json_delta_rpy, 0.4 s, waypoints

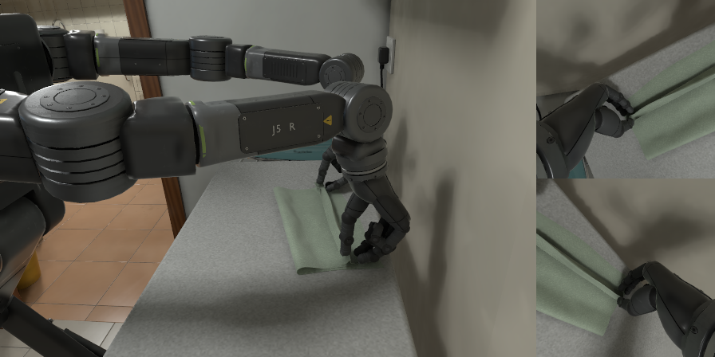R 620 -37 906, -42 -10 -90, 88 20 -43, 10, tips 15 34 124, 24 59 125, 7 60 125, -10 41 61, -22 40 56. L 579 207 905, -59 -13 -79, -77 -18 61, 9, tips 15 -35 124, 24 -59 126, 6 -60 125, -10 -41 61, -22 -40 56. Camera 575 -519 1254, -15 90 -42, 99 13 -7

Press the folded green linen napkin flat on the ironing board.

{"right": {"position": {"x": -3.7, "y": -0.8, "z": 27.3}, "rotation": {"roll": 2.6, "pitch": -10.6, "yaw": -0.2}, "grip": 0.17, "thumb": {"thumb_x": -0.4, "thumb_y": -4.0, "thumb_z": 0.0}, "index": {"index_x": -0.1, "index_y": 2.8, "index_z": 0.0}, "middle": {"middle_x": -0.9, "middle_y": 2.6, "middle_z": 0.0}, "ring": {"ring_x": 0.0, "ring_y": -0.3, "ring_z": 2.9}, "little": {"little_x": 0.0, "little_y": 0.1, "little_z": 1.8}}, "left": {"position": {"x": -4.1, "y": -0.8, "z": 26.8}, "rotation": {"roll": 3.4, "pitch": -14.8, "yaw": -0.5}, "grip": 0.17, "thumb": {"thumb_x": -0.3, "thumb_y": 4.6, "thumb_z": -0.1}, "index": {"index_x": -0.6, "index_y": -4.5, "index_z": -1.0}, "middle": {"middle_x": -0.1, "middle_y": -2.2, "middle_z": -0.1}, "ring": {"ring_x": 0.0, "ring_y": 0.2, "ring_z": 2.8}, "little": {"little_x": 0.0, "little_y": 0.3, "little_z": 2.6}}}
